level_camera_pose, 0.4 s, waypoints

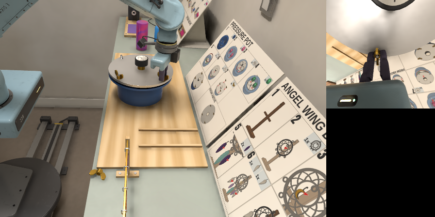R 37 415 732, 0 100 0, 34 0 94, 14. Base. Camera 549, 5 60 79, 100 -8 0
R509604433500600500534500594014 B500500500

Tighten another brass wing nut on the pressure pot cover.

R510603433500600500560500580000
